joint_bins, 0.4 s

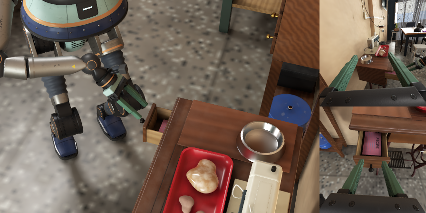R joints 64 29 -90 104 31 -46 -131, 498 26 94, 54 51 -67, 68 -73 0, 47. L joints -27 43 79 128 -66 66 -25, 334 409 433, 90 -43 -7, -44 -90 0, 80. Torso joints 230. Camera 1527 -470 1404, -58 32 -75, 46 89 2

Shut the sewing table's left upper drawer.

83 131 137 111 53 166 153 148 128 128 128 128 128 128 128 255 128
